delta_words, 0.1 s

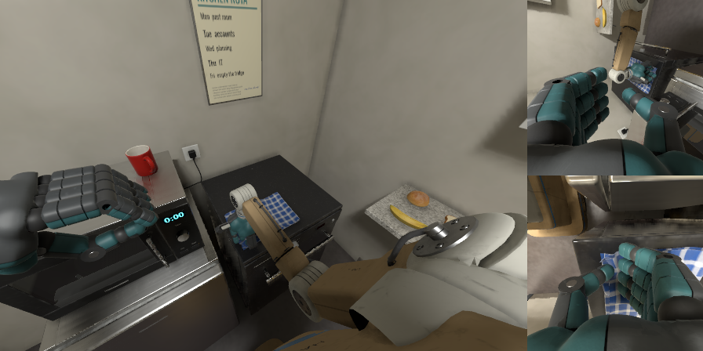R -71 706 432, -2 100 3, -48 -3 88, 6, tips 0 -15 178, 43 17 182, 14 17 182, -14 17 182, -43 17 182. L -236 265 207, 69 51 51, -38 86 -35, 26, tips 0 27 180, 43 -24 183, 14 -24 183, -14 -24 183, -43 -24 183. Head -31 39. Camera 735, 0 63 77, 100 0 0

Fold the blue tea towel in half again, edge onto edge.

R down 2 near 1 tipaway 0 open 5t500496502i500501501m500501501r500501501l500501501 L right 0 tipaway 0 open 1t500500500m500499500r500500500 E500500
